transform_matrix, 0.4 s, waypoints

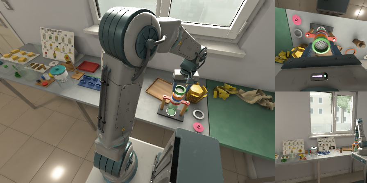R -136 -409 255, 0 0 -100, 98 21 0, 59. Base. Head -72 49. Camera -52 77 734, 21 -63 -75, -95 -32 0
matrix: -0.212 0.977 -0.004 -0.136 0.977 0.212 -0.004 -0.409 -0.003 -0.005 -1.000 0.255; gripper: 0.059
base: 0.000 0.000 0.000
head: -1.248 0.850

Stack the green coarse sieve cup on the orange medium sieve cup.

matrix: -0.212 0.977 0.004 -0.136 0.977 0.212 0.000 -0.411 -0.001 0.004 -1.000 0.231; gripper: 0.049
